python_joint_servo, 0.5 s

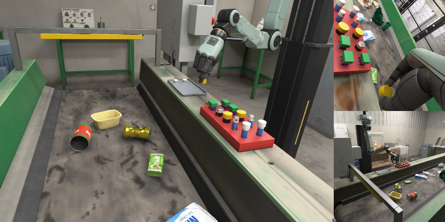R joints -20 4 110 6 -72 -26, 565 208 317, 17 -11 -98, 73 68 6, 13, tips 19 34 148, 20 79 150, 8 54 76, -14 52 68. Torso joints 827. Base. Camera 997 1055 590, -29 -86 -41, -95 30 5
arm.servo_j([-0.351, 0.062, 1.918, 0.110, -1.262, -0.453])
arm.gripper.move(0.013)
arm.move_thumb(0.019, 0.034, 0.148)
arm.move_index(0.020, 0.079, 0.150)
arm.move_middle(0.008, 0.054, 0.076)
arm.move_ring(-0.014, 0.052, 0.068)
torso.move(0.827)
base.move(0.000, 0.000, 0.000)

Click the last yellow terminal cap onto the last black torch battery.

arm.servo_j([-0.557, 0.186, 1.785, -0.034, -1.239, -0.218])
arm.gripper.move(0.000)
arm.move_thumb(0.021, 0.048, 0.145)
arm.move_index(0.022, 0.063, 0.146)
arm.move_ring(-0.014, 0.052, 0.067)
